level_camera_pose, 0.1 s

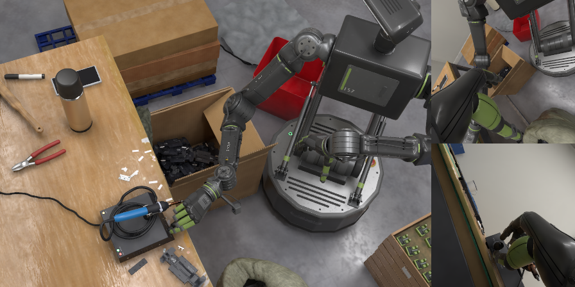R -40 1555 587, -79 48 -37, -9 -69 -72, 13, tips 15 27 124, 15 67 125, 6 44 74, -10 40 66, -22 39 59. L 364 1378 725, -9 97 -24, 20 -22 -96, 96, tips 15 12 123, 21 -106 124, 4 -107 126, -13 -107 122, -28 -104 102. Camera 2335, 5 87 49, 100 -5 0
R490889397421548463491431428013t500500500i500500500m500500500r500500500l500500500 L591844431491597476520478404096t500500500i500500500m500500500r500500500l500500500

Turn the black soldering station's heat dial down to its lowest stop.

R490889397421548463491431428007t500504500i500495500m500501499 Lm500499499r500500499
